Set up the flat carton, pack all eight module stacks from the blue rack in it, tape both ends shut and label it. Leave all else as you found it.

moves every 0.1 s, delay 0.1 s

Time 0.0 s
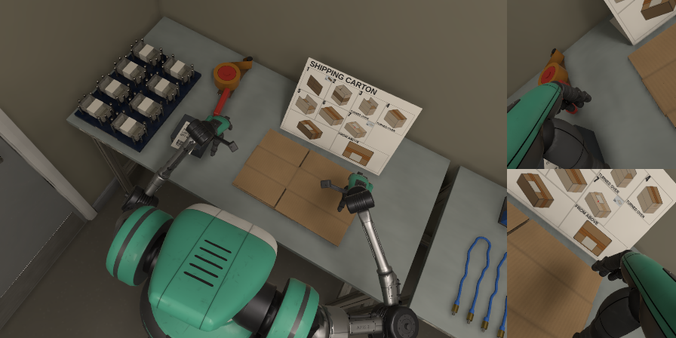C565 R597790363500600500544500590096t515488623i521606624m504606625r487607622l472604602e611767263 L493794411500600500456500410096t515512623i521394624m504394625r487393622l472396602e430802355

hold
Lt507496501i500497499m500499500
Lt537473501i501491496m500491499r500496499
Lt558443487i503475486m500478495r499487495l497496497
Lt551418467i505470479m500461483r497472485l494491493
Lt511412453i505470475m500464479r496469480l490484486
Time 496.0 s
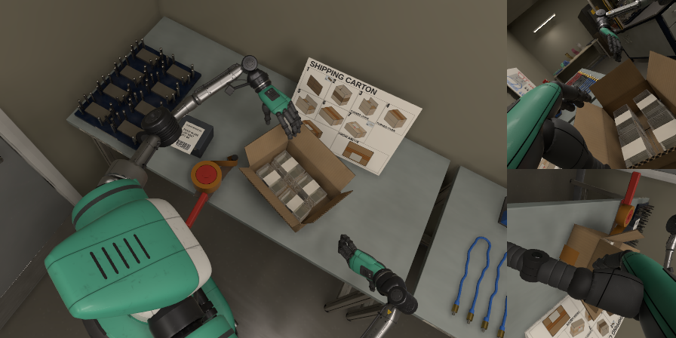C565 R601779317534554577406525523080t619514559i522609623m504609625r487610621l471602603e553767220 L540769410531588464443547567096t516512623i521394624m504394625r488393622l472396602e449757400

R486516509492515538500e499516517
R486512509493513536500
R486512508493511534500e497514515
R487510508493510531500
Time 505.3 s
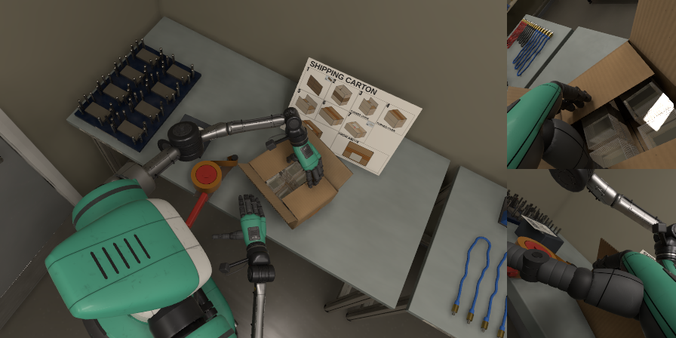C565 R514802346491579561488438578080t619514559i521609623m504609625r487610621l471602603e518808220 L561798385500600500435500576096t516509623i521394624m504394626r488393622l472396602e467759390

hold
R501500501
hold
Lm500501500
Lm499500500
Lm499500500
Lm500499500
hold
R502498501
R504496503e497503506
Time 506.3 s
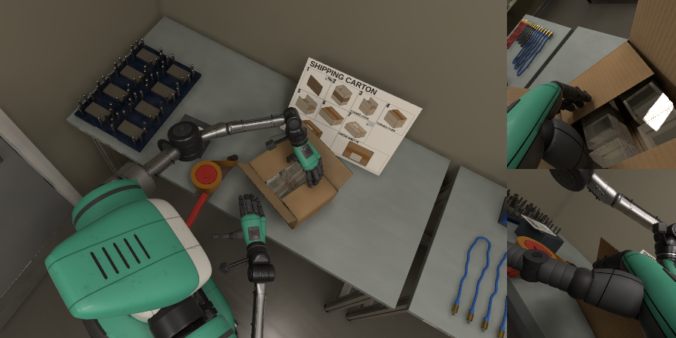C565 R514802346491579561488438578080t619514559i521609623m504609625r487610621l471602603e518808220 L561798385500600500436500576096t515509623i521394624m504394625r488393622l472396602e467759390

R506494505
R507492507500501500500e494507513
R509490508500502500500e491509517
R510489508e488510520
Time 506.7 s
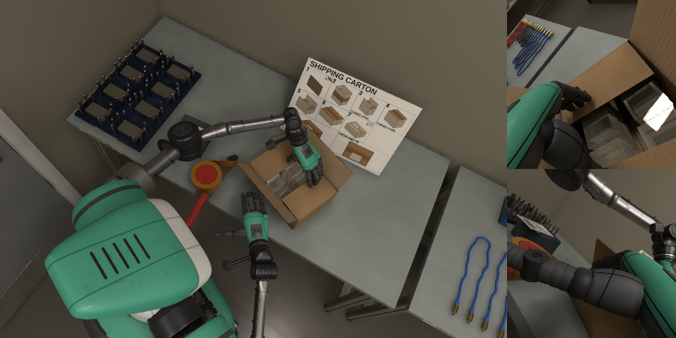C565 R516800348491579561488438578080t619514559i521609623m504609625r487610621l471602603e517809223 L561798385500600500435500576096t515509623i521394624m504394625r488393622l472396602e467759390

R510488509501502500500e488509521
R510489510501502500500l499502499e488509523
R511490511501502500500l497502499e488508524
R511492511501502500500l497504498e488507524
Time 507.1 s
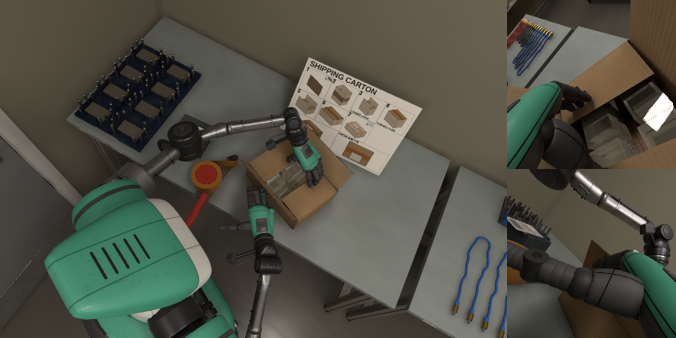C565 R520795352492578562490438578080t619514559i521609623m504609625r487610621l471601604e512813232 L561798385500600500435500576096t515509623i521394624m504394625r488393622l472396602e467759390

R513494512501503500500l496504498
R514498512l496504498
R515499512501503500500l496504498
R514500512501503500500l496502499
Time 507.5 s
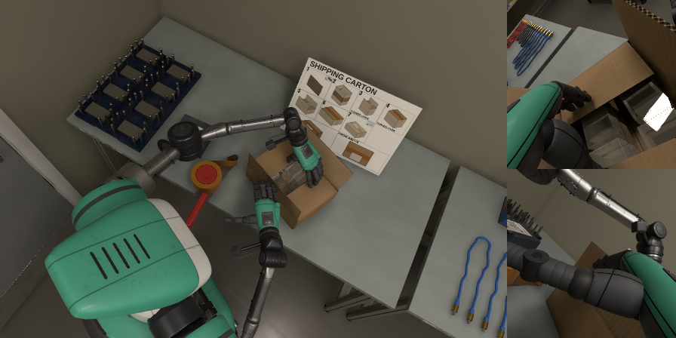C565 R524793356494578563493437577080t619514559i521609623m504609625r487610621l469603603e510815240 L561798385500600500435500576096t515509623i521394624m504394625r488393622l472396602e467759390

R513501512501503500500l497500500
R514501513501503500500l498497502e509496508
R514503512501503500500l499496503
R514505511501503500500l500496503
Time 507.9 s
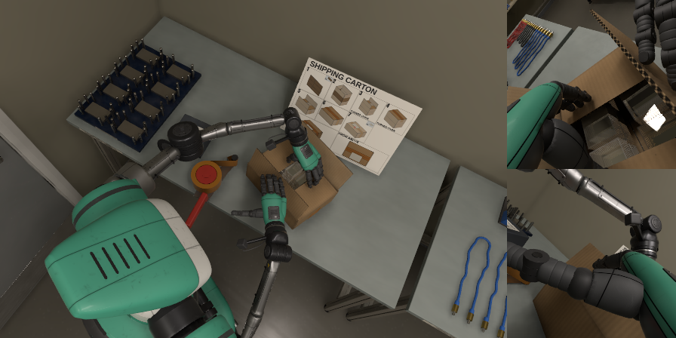C565 R530793362497577564496436576080t619514559i521609623m504609625r487610621l468604603e512814244 L561798385500600500435500576096t515509623i521394624m504394625r488393622l472396602e467759390

R512508511l500496502
R511510511500503501500r497500499l501496502
R510512510500503501500r495501499l502501500
R509514509501503500500r493501498l501506497
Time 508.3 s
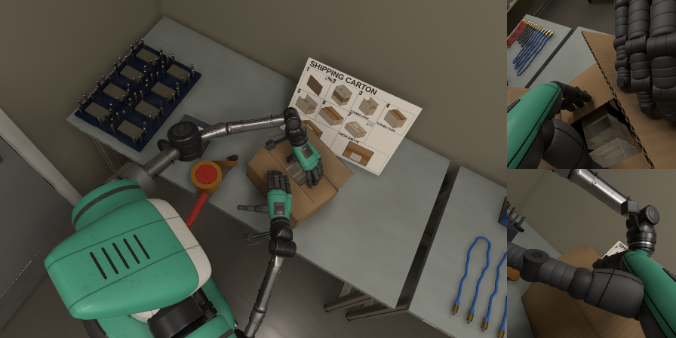C565 R535795366498576565497435576080t619514559i521609623m504609625r489609621l468599605e513814247 L561798385500600500435500576096t515509623i521394624m504394625r488393622l472396602e467759390

R508514508500503500500r492501499l500509495 Lm500499501
R507513507499503501500r493499501l501505498
R506513505499503501500r495495503l502501500
R506514505499503501500r499495504e499500500
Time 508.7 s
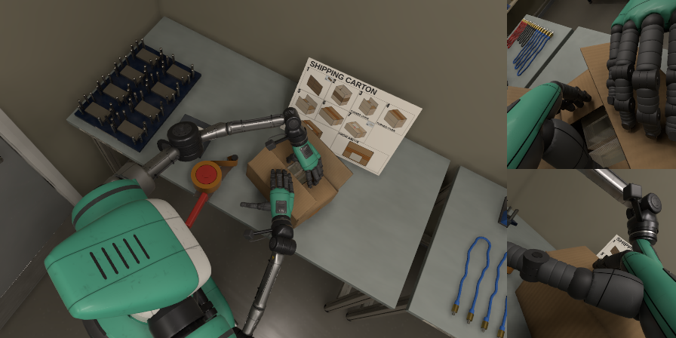C565 R538800369501575566501434575080t619514559i521609623m504610625r484613619l469605601e512814248 L561798385501600500435501576096t516508623i521394624m504394626r488393622l472396602e467759390

R506514504m499500501r502495503l502499501
R505514503499502501500m498500501r505493503 Lt500501500m501499499
R503513503499502500500r507492502 Lt500503500
R502511503499502501500m497498501r507492502 Lt499504500
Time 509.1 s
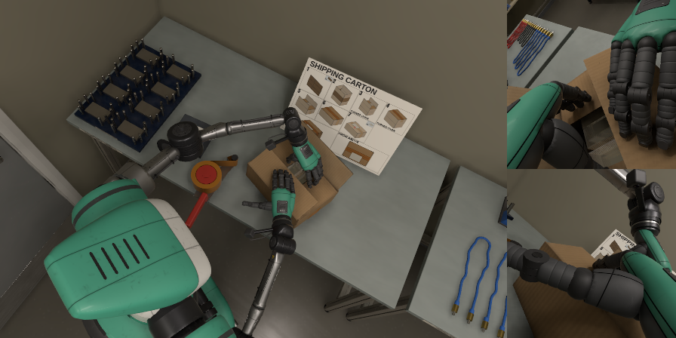C565 R540804371503575566502434575080t619514559i521609623m505611625r485611621l471603603e511814248 L561798385501600500435501576096t516508623i521394624m504394626r488393622l472396602e467759390

R501508502m497496501r505494501l501500500
Rm498495500r501497500
R499504500m498494500r497500499 Lt500501500
Rm499494500r493502498
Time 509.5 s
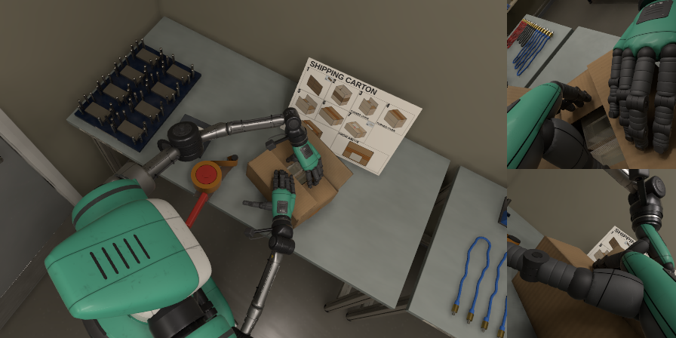C565 R541807372504574567504433574080t619514559i521609623m503611625r491608621l471604602e510814248 L561798385500600500435501576096t515512623i521394624m504393625r488393622l472396602e467759390

Rm500493501r492503498
Rm501492502r492503499
Rm502491502r498501500 L499496501m500500501
Rm502491503r503499501 L498490501
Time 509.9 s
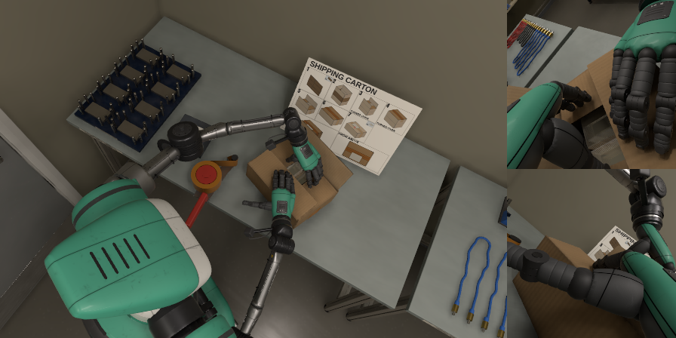C565 R541807372504575566504433574080t619514559i521609623m503611624r484610619l471603603e510814248 L561798385500600500435501576096t515512623i521394624m504393625r488393622l472396602e467759390

Rm502492503r505498501 L498484501
Ri500499500 L499480502m500501500
Rm501492503 L498477505500496500500e495488506
Rm500491502 L495476508500491500500
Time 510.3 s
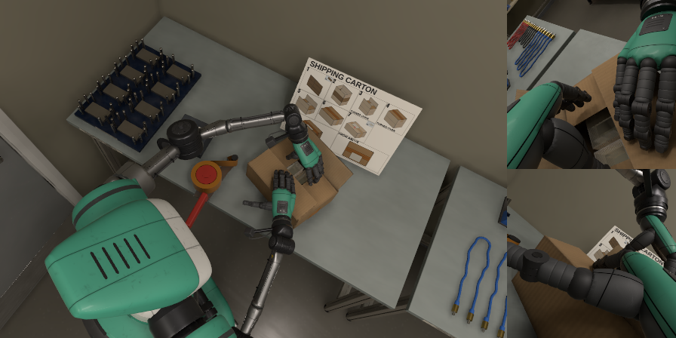C565 R541807372504574567505433574080t619514559i521609623m505610625r486610620l471603603e510814248 L560793385500600500435500576096t515513623i521394624m504393626r488393622l472396602e467757390

Rm499490502 L491476515500488500500
Ri500498501m498491501 L490476520500487500500
Rm497493500 L489478524500486500500
Ri500499501m498494500 L490479525500485500500
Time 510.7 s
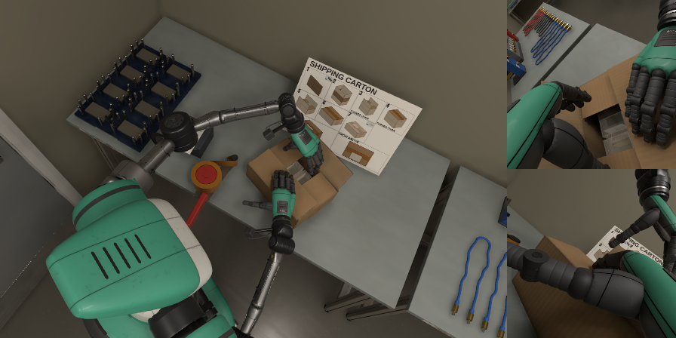C565 R541807372504574567505433574079t619514559i521608623m504610626r487610620l471603603e510815249 L557783391500600500425500566096t515513623i521394624m504394626r488393622l472396602e462753395

Ri500501500 L492484525500485500500
Rm500495501 L495490523500485500500
Ri500502499m501494501 L499494522500484500500
Ri501503499m503494502 L501494523500483500500
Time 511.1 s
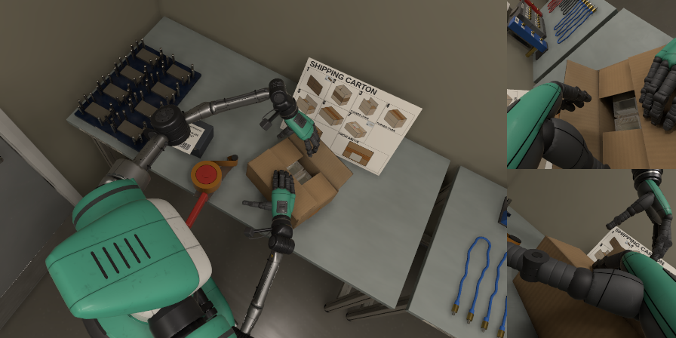C565 R541807372504575566504433574079t619514559i521608623m503610624r487610620l471603603e510815249 L554776400500600500414500550096t515513623i521394624m504394626r488393622l472396602e456750398

Rm503494502 L502495523500484501500
Ri500501500m503493502 L503496523500484500500
Ri499498501 L504497520500484500500
Rm500492502 L503498518501484500500e497494501
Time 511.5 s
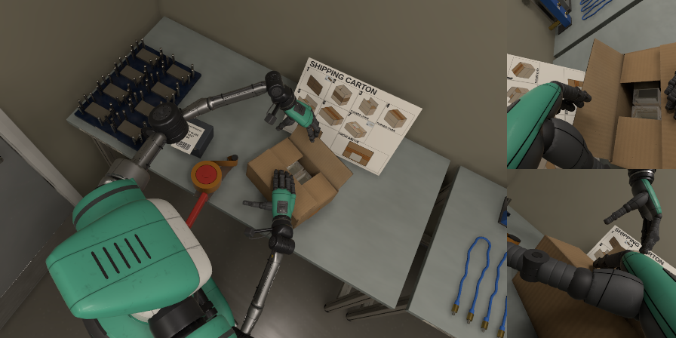C565 R541807372504575566505433575081t619514559i522611622m505611625r487610620l471603603e510815249 L555774409500600500404500529096t515513623i521394624m504394626r488393622l472396602e455749399

Rm499491502 L505504518501485500500
Rm497491502 L506510519500486500500
Rm497491502 L505517515500488500500
Rm497491502 L503520510500490500500
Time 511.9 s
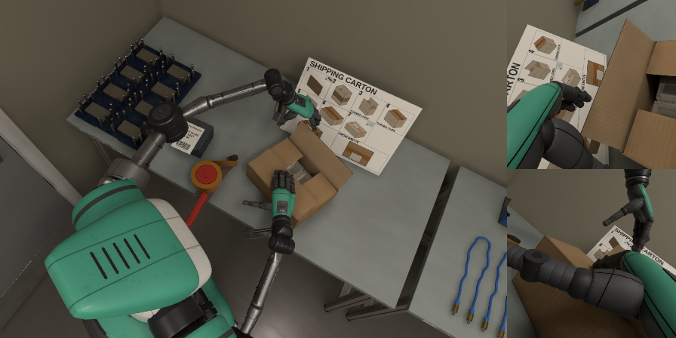C565 R541807372504575566505433574080t619514559i521609623m504610625r487610620l471603603e510814249 L557775418500600500400500504096t515513623i521394624m504394626r488393622l472396602e455747399

Rm498491501 L500521504501494500500
Rm499492501 L498518500
Rm501493501 L498515499500499500500
Rm503494501 L498511500
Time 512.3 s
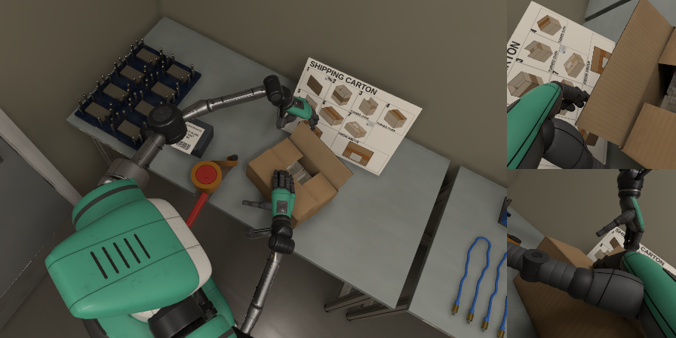C565 R541807372504575566504433574079t619514559i521609623m502609625r487610620l471603603e510815249 L557783421500600500400500495096t515513623i521394624m504394626r488393622l472396602e454751399

Rm504495500
Rm504495500
Rm503495501 L500500500
Rm501495502
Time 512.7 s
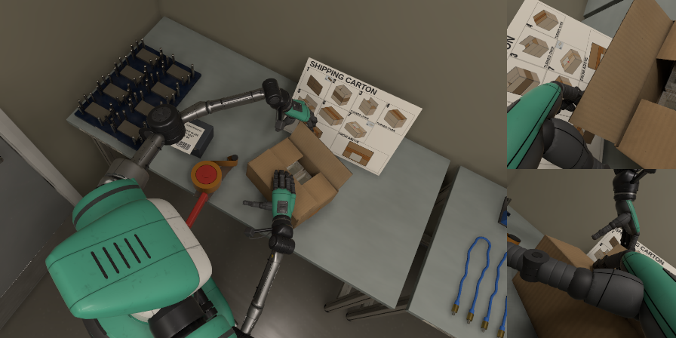C565 R541807372504575566505434575080t619514559i521609623m506610624r487610620l471603603e510814249 L557786421500600500400500494096t515513623i521394624m504394626r488393622l472396602e453752400

Ri501500500m499494503 Li499500500
Ri501499500m497493503
Rm495492503 L499499499
R499504500i500501500m495492502 L497498498
Ri500505498m496492501 L494496496
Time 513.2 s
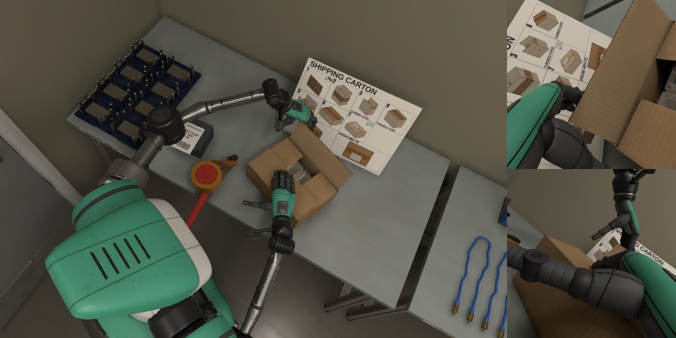C565 R541807372504575567505433574079t619514559i522607624m504610626r487610620l471603603e510815248 L557786421500600500400500494096t515513623i520393624m504394626r488393622l472396602e453752400

R499505500m498495500 L490495493500500499500i501501500
Ri500502499m500497499 L488494490500500498500
R500505499i500499501m503498499 L486494489i501501500e480498507
Rm505498499 L486494488500500499500
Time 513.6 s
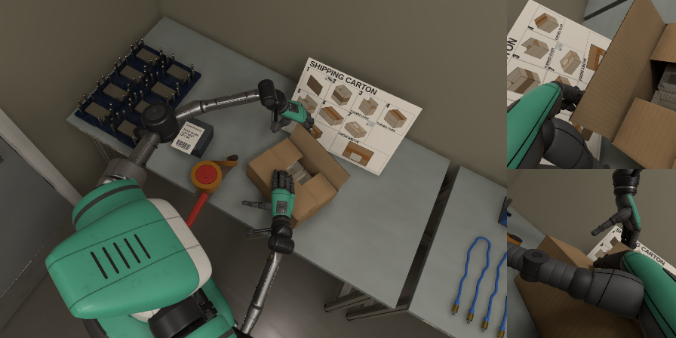C565 R541807372504575567504433574081t619514559i522611622m502609625r487610620l471603603e510815248 L553785419501600500400501494096t515513623i521394624m504394626r488393622l472396602e447752402

R500504499i500498501m506496500 L485495487500500498500i501502501
Rm505494502r501500501 L484497487i501503501
Ri499497501m502493503r501499501 L484499488500501498500
Ri498496501m499495504r501498502 L485501488500501498500
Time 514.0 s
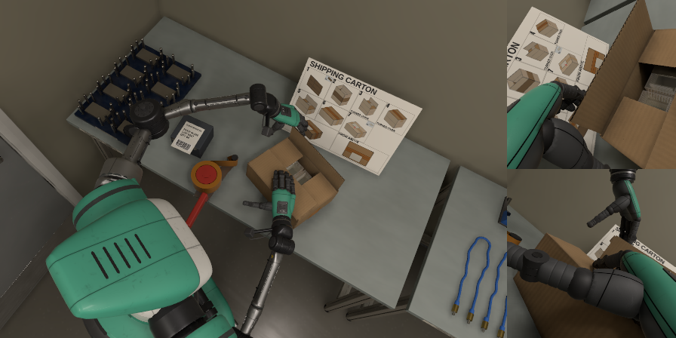C565 R541808372504575567505433574081t619514559i522610623m507611623r487610620l471603603e510815248 L547783413504600500400504493096t515513623i521394624m504394626r488393622l472396602e439752404

Ri497495502m496495504r500499500 L485504488500500498500i501504501
Rm494494503 L486507488500500498500i501505502
Ri498495502m493494502 L486509489500501498500i501507502
Ri500497501m493495500 L487512489499501498500i501509503
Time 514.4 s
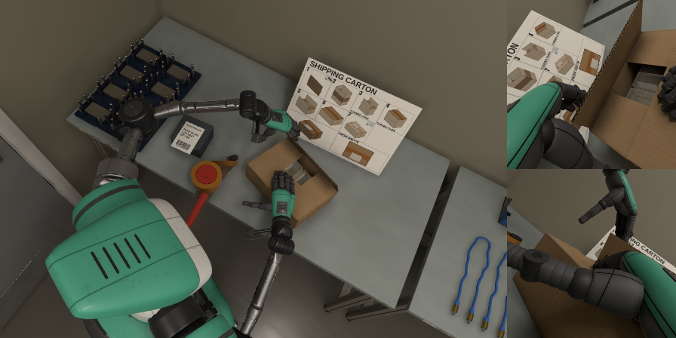C565 R541808372504574567505433574079t619514559i520607624m505610627r488609621l471603603e510815248 L541784408507600501400507493096t515513623i521394624m504394626r488393622l472396602e431753405

Ri502499500m495499498 L488514490499501498500
Ri505502499m499503497 L490516492i502511503
Ri506505498m503505496 L492517493500501499500i502512503
Ri506505498m507503497 L493518495500500499500i502512503
